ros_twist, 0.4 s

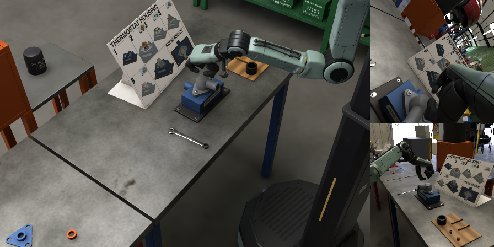R 458 244 152, 23 -22 -95, 89 45 11, 5, tips 22 39 129, 24 74 131, 8 52 90, -13 48 80. Camera -530 1148 1276, 53 -44 -72, -65 -76 -1

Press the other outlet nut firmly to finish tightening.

twist: {linear: {x: -0.016, y: 0.075, z: -0.031}, angular: {x: -0.21, y: -0.39, z: 0.34}}
gripper: {position: 0.005}
thumb: {thumb_x: 0.000, thumb_y: 0.000, thumb_z: 0.000}
index: {index_x: 0.000, index_y: 0.000, index_z: 0.000}
middle: {middle_x: 0.000, middle_y: 0.000, middle_z: 0.000}
ring: {ring_x: 0.000, ring_y: 0.000, ring_z: 0.000}
